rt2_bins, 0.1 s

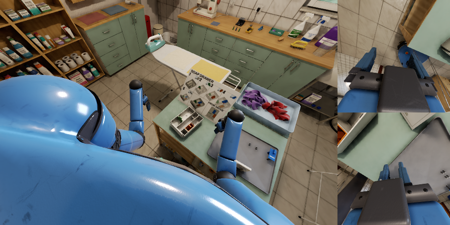R 510 -145 125, 3 3 -100, 68 -73 0, 28. L 439 429 137, 0 0 -100, 0 -100 0, 94. Base. Camera 91 31 861, 46 23 -86, 45 -89 0

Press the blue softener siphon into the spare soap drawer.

0 130 112 128 129 127 118 179 128 128 128 128 128 128 0 128 128 128
